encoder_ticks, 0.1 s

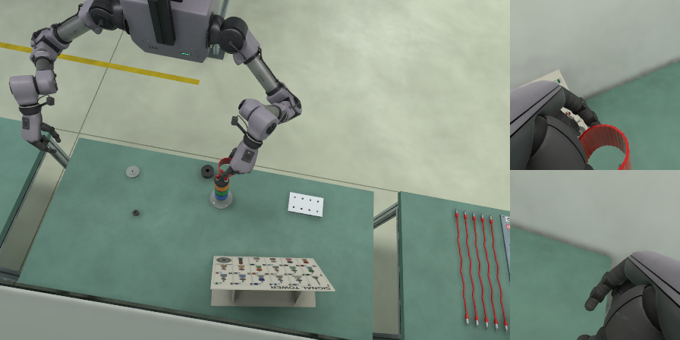R joints 1 55 130 51 -76 48, 466 -352 282, 0 33 -95, 99 -13 -4, 15, tips 15 26 125, 22 68 126, 5 43 74, -11 40 66, -27 37 59. L joints 19 46 134 62 -94 45, 465 290 364, -5 -37 -93, -100 5 3, 35, tips 15 -11 124, 23 -77 126, 5 -45 63, -12 -43 55, -28 -40 51. Torso joints 481. Base. Camera 955 352 1452, -42 3 -91, -15 98 10
2064,2679,3526,2633,1188,2599,15,15,26,125,22,68,126,5,43,74,-11,40,66,-27,37,59,2268,2577,3574,2753,980,2559,35,15,-11,124,23,-77,126,5,-45,63,-12,-43,55,-28,-40,51,481,0,0,2048

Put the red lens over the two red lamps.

2063,2678,3527,2632,1189,2600,15,15,25,125,22,67,126,5,43,74,-11,40,65,-27,37,59,2223,2496,3584,2671,959,2520,20,17,-29,122,21,-60,122,5,-44,63,-12,-42,56,-27,-40,51,481,0,0,2048
